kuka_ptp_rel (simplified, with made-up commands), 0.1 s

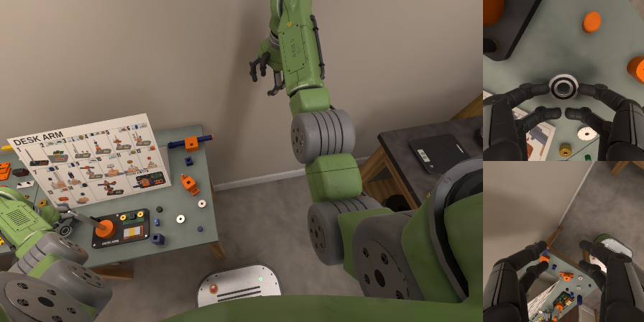R joints 3 26 62 26 135 135 -83, 653 -200 338, 14 9 -99, -84 -52 -16, 49, tips 19 -33 146, 18 32 147, -18 33 147, -18 -34 147. L joints 48 24 16 41 151 95 52, 417 569 16, 0 0 -100, -62 79 0, 36, tips 19 25 131, 18 -26 131, -18 -10 125, -18 10 125. Torso joints 831. Base. Camera 99 -11 861, 48 -9 -87, -19 -98 0

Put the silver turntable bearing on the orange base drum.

R: GRIP(49.8)
L: PTP_REL {A1 0.04, A2 -0.12, A3 0.21, A4 0.15, A5 -0.14, A6 0.32, A7 -0.18}
L: GRIP(20.9)
